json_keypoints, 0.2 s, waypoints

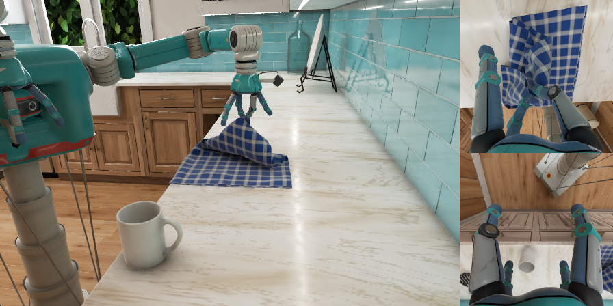R 419 1 233, 0 0 -100, 0 100 0, 126, tips 0 -73 123, 72 0 123, 0 72 123, -72 0 123. L 411 549 149, -1 0 -100, 100 -7 -1, 0, tips 0 1 122, 83 0 119, 0 -13 121, -75 0 122. Camera 1141 -23 401, -77 53 -36, 58 81 -3
{"right": {"points": [418.8, 0.8, 352.7, 418.6, -72.2, 232.7, 418.5, 73.9, 232.7], "thumb": [0.0, -72.5, 123.2], "index": [72.4, 0.0, 123.3], "middle": [0.0, 72.4, 123.3], "ring": [-72.4, 0.0, 123.3]}, "left": {"points": [412.1, 549.0, 269.3, 421.0, 548.2, 149.2, 401.1, 549.6, 149.4], "thumb": [0.0, 0.7, 121.8], "index": [82.6, 0.0, 119.1], "middle": [0.0, -12.7, 121.2], "ring": [-75.1, 0.0, 121.8]}}

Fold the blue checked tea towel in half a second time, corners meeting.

{"right": {"points": [418.5, 0.9, 352.8, 418.3, -72.2, 232.8, 418.3, 73.9, 232.8]}, "left": {"points": [438.8, 535.5, 236.9, 448.4, 534.3, 116.8, 428.7, 537.8, 116.9], "thumb": [0.0, -20.0, 105.1], "index": [84.7, 0.0, 117.6], "middle": [0.0, 16.0, 100.1], "ring": [-75.0, 0.0, 121.8]}}
